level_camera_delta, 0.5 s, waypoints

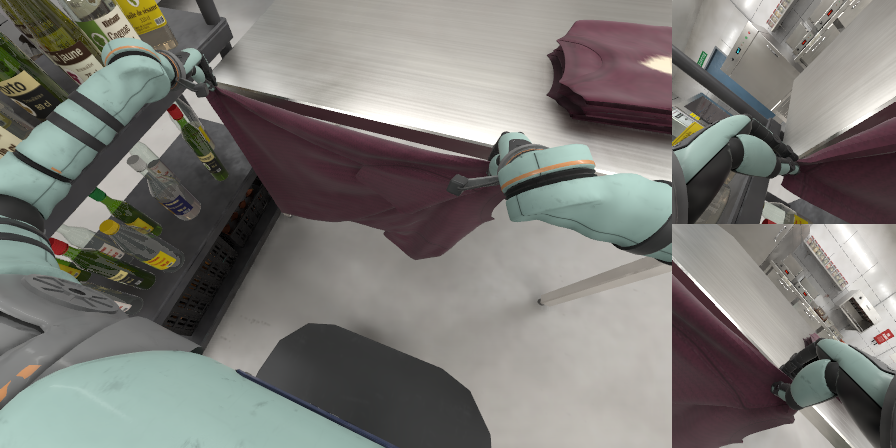R 235 394 290, 9 97 23, 36 -25 90, 0, tips 13 37 102, 17 49 105, 5 48 105. L -312 388 559, 2 94 34, -6 34 -94, 0, tips 12 -33 106, 18 -43 106, 3 -39 106. Base. Head 22 52. Camera 454, -7 89 45, 100 8 0

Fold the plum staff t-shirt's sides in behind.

R494505485500500500500t504526484i500478489m499489494 L514506536501500500501t506461477i497526485m502513491 B500500500
